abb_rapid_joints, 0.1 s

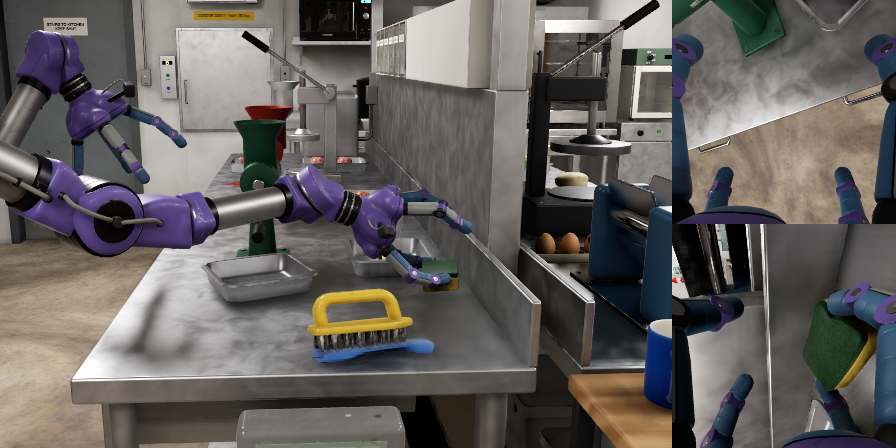R joints 50 -1 41 -42 -50 -60, 944 -397 980, 74 -55 -38, 21 73 -65, 119, tips 0 -67 179, 71 -1 179, -1 71 179, -67 0 179. L joints 30 -11 116 72 -158 143, 629 153 1091, 46 -23 -85, -37 -93 5, 195, tips 0 110 179, 110 0 179, 0 -110 179, -110 0 179. Camera -88 -1166 1308, 68 70 -22, 71 -70 0
T_ROB_R: MoveAbsJ [50.1,-0.7,41.3,-42.1,-50.4,-59.7], vmax, fine, tool0;
T_ROB_R: g_MoveTo 118.6;
T_ROB_R: Set_thumb [0.0,-66.9,178.9];
T_ROB_R: Set_index [71.1,-1.0,179.2];
T_ROB_R: Set_middle [-1.0,71.2,178.7];
T_ROB_R: Set_ring [-67.3,-0.1,179.0];
T_ROB_L: MoveAbsJ [29.6,-10.9,115.5,71.8,-158.3,143.0], vmax, fine, tool0;
T_ROB_L: g_MoveTo 195.4;
T_ROB_L: Set_thumb [0.0,109.7,178.8];
T_ROB_L: Set_index [109.8,0.0,178.8];
T_ROB_L: Set_middle [0.1,-109.8,178.8];
T_ROB_L: Set_ring [-109.8,0.0,178.8];

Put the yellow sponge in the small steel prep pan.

T_ROB_R: MoveAbsJ [46.2,-2.0,51.7,-37.1,-55.9,-64.5], vmax, fine, tool0;
T_ROB_R: g_MoveTo 111.4;
T_ROB_R: Set_thumb [0.0,-62.9,177.9];
T_ROB_R: Set_index [65.1,0.0,178.2];
T_ROB_R: Set_middle [0.0,65.2,177.7];
T_ROB_R: Set_ring [-61.3,0.0,178.0];
